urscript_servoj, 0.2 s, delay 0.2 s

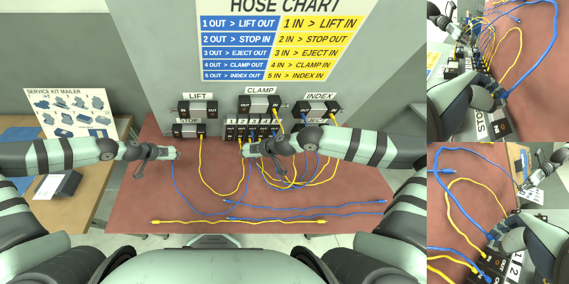R joints 107 54 58 122 31 9 -124, 463 -151 985, 42 -14 -90, 8 99 -12, 8, tips 12 28 105, 21 48 105, 6 49 105, -9 36 47. L joints 112 57 38 118 12 3 -131, 467 182 957, 43 5 -90, -10 99 1, 8, tips 9 -29 104, 19 -49 105, 4 -49 106, -9 -36 46. Torso joints 824. Base. Head 0 54. Camera 125 0 1547, 58 0 -81, 0 -100 0
servoj([1.8636, 0.9460, 1.0064, 2.1254, 0.5492, 0.1623, -2.1691]) # right
rq_move(229) # right
set_thumb([0.012, 0.028, 0.105]) # right
set_index([0.021, 0.048, 0.105]) # right
set_middle([0.006, 0.049, 0.105]) # right
set_ring([-0.009, 0.036, 0.047]) # right
servoj([1.9631, 0.9899, 0.6641, 2.0604, 0.2016, 0.0522, -2.2904]) # left
rq_move(230) # left
set_thumb([0.009, -0.029, 0.104]) # left
set_index([0.019, -0.049, 0.105]) # left
set_middle([0.004, -0.049, 0.106]) # left
set_ring([-0.009, -0.036, 0.046]) # left
set_torso([0.824])
set_base([0.000, 0.000, 0.0000])
set_head([0.0016, 0.9473])

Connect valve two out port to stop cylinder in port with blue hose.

servoj([1.7080, 0.7028, 1.0340, 1.6229, 0.5355, -0.1895, -2.2469]) # right
rq_move(254) # right
set_thumb([0.016, 0.050, 0.096]) # right
set_index([0.018, 0.037, 0.100]) # right
set_middle([0.005, 0.040, 0.101]) # right
servoj([1.7473, 0.7331, 0.7082, 1.5195, 0.1406, -0.3988, -2.2628]) # left
rq_move(255) # left
set_thumb([0.013, -0.053, 0.094]) # left
set_index([0.017, -0.037, 0.101]) # left
set_middle([0.004, -0.036, 0.099]) # left
set_torso([0.825])
set_base([0.000, 0.000, 0.0001])
